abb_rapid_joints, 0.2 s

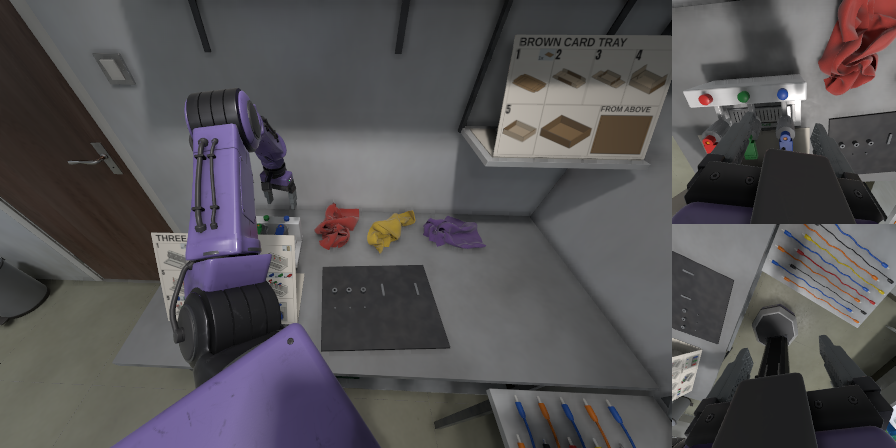R joints 168 33 40 112 -3 -99 76, 392 -161 492, 0 0 -100, 0 -100 0, 94. L joints 148 46 -44 75 10 -59 -5, 339 707 229, 1 1 -100, 59 -81 0, 81. Torso joints 824. Base. Head 53 45. Camera 99 65 782, 42 56 -71, 80 -60 0
T_ROB_R: MoveAbsJ [167.8,33.1,40.2,112.0,-3.1,-98.7,75.5], vmax, fine, tool0;
T_ROB_R: g_MoveTo 94.0;
T_ROB_L: MoveAbsJ [147.9,46.5,-43.7,74.8,10.2,-59.0,-4.9], vmax, fine, tool0;
T_ROB_L: g_MoveTo 81.2;
Set_torso [824.2];
Set_base [0.0,0.0,0.0];
Set_head [53.2,45.3];

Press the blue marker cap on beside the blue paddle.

T_ROB_R: MoveAbsJ [167.8,33.0,40.2,111.9,-3.1,-98.6,75.5], vmax, fine, tool0;
T_ROB_L: MoveAbsJ [156.2,40.0,-49.6,82.3,11.2,-61.3,-4.5], vmax, fine, tool0;
T_ROB_L: g_MoveTo 94.0;
Set_base [0.0,-0.2,0.0];
